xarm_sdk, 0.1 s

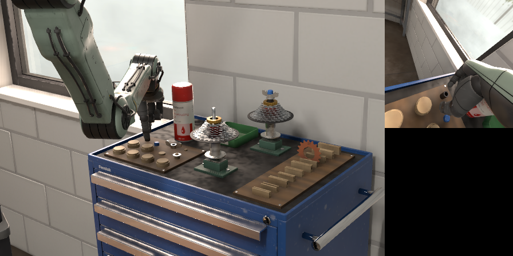R 478 562 30, 0 0 -100, 47 88 0, 29, tips 19 23 148, 19 89 150, 8 52 89, -14 48 79. Base. Camera -190 -1109 656, 42 85 -33, 89 -46 -5
arm.set_servo_cartesian([477.7, 561.5, 29.9, -179.8, -0.1, 151.7])
arm.set_gripper_position(211)
arm.move_thumb(19.2, 23.1, 148.4)
arm.move_index(19.4, 89.2, 150.0)
arm.move_middle(8.1, 52.5, 89.0)
arm.move_ring(-13.7, 48.3, 79.4)
base.move(0.0, 0.0, 0.0)

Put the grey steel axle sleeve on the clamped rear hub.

arm.set_servo_cartesian([478.4, 561.1, 27.4, -180.0, -0.1, 151.6])
arm.set_gripper_position(208)
arm.move_thumb(19.3, 22.4, 148.4)
arm.move_index(19.2, 88.7, 150.0)
arm.move_middle(8.1, 52.3, 88.7)
arm.move_ring(-13.8, 48.8, 78.8)
